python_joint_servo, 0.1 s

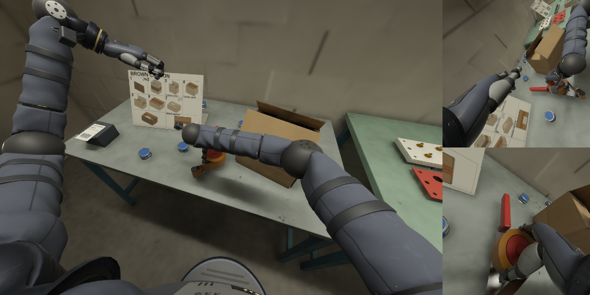R joints 77 -11 -93 66 44 -95 107, 563 119 841, 0 0 -100, 88 -48 -1, 96, tips 19 -12 123, 22 106 123, 3 105 125, -13 102 121, -28 100 104. L joints 73 49 -25 77 93 -98 -32, 580 328 1134, 10 -15 -98, -54 82 -18, 0, tips 65 -96 79, 23 -81 105, 5 -84 111, -13 -79 106, -31 -69 91. Torso joints 645. Base. Head 9 47. Camera 131 13 1356, 67 11 -73, 16 -99 0
right.servo_j([1.346, -0.191, -1.629, 1.159, 0.761, -1.661, 1.872])
right.gripper.move(0.096)
right.move_thumb(0.019, -0.012, 0.123)
right.move_index(0.022, 0.106, 0.123)
right.move_middle(0.003, 0.105, 0.125)
right.move_ring(-0.013, 0.102, 0.121)
right.move_little(-0.028, 0.100, 0.104)
left.servo_j([1.273, 0.854, -0.443, 1.347, 1.621, -1.705, -0.560])
left.gripper.move(0.000)
left.move_thumb(0.065, -0.096, 0.079)
left.move_index(0.023, -0.081, 0.105)
left.move_middle(0.005, -0.084, 0.111)
left.move_ring(-0.013, -0.079, 0.106)
left.move_little(-0.031, -0.069, 0.091)
torso.move(0.645)
base.move(0.000, 0.000, 0.000)
head.move(0.158, 0.820)

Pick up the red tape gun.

right.servo_j([1.422, -0.186, -1.567, 1.200, 0.800, -1.739, 1.845])
right.gripper.move(0.088)
right.move_thumb(0.013, 0.019, 0.125)
right.move_index(0.021, 0.083, 0.128)
right.move_middle(0.004, 0.086, 0.126)
right.move_ring(-0.012, 0.091, 0.122)
left.servo_j([1.271, 0.855, -0.442, 1.350, 1.621, -1.704, -0.560])
left.move_thumb(0.066, -0.096, 0.080)
left.move_ring(-0.014, -0.079, 0.106)
